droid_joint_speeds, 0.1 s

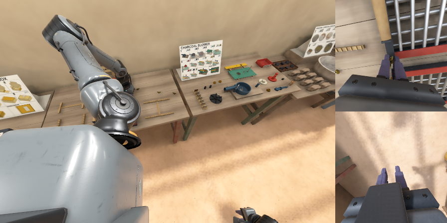R joints 59 11 -79 43 -69 -24 115, 554 -130 771, 0 -1 -100, 0 -100 1, 24. L joints 60 130 -127 98 -28 12 137, -82 677 893, 0 0 -100, -98 18 0, 13. Torso joints 487. Base. Head 85 58. Camera 166 69 1606, 5 53 -85, 100 -9 0

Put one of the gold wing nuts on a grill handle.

[0.00, 0.00, 0.00, 0.00, 0.00, 0.00, 0.00, 0.75, 0.02, -0.02, -0.03, -0.02, 0.01, -0.01, 0.00, 1.00, 0.000, 0.000, 0.000, 0.00, 0.00, 0.00]
